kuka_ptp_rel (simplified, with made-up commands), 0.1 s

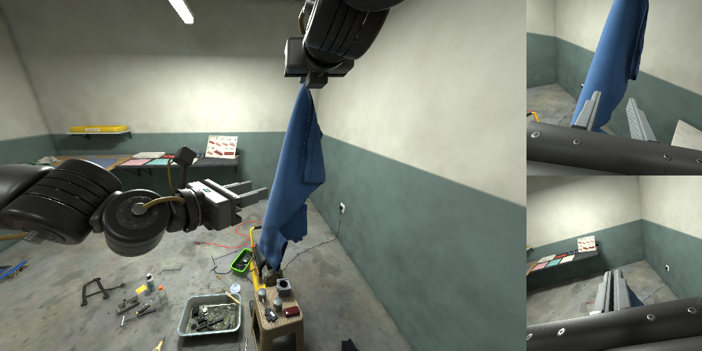R joints 151 12 -102 87 -73 -18 -16, 614 -96 1497, 99 -1 -17, -1 -100 0, 3. L joints 122 38 -97 136 -24 -42 -49, 502 19 1271, 68 -73 -7, -73 -68 0, 40. Torso joints 698. Base. Head 0 20. Camera 143 1 1435, 94 0 -34, 0 -100 0

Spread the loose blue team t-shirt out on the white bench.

R: PTP_REL {A1 0.04, A2 0.04, A3 0.02, A4 0.08, A5 -0.04, A6 0.00, A7 0.05}
R: GRIP(2.5)
L: PTP_REL {A1 0.07, A2 -0.04, A3 0.00, A4 0.05, A5 -0.07, A6 -0.05, A7 0.11}
SET_base({forward 0.8, left 0.0, turn_left -1.79})
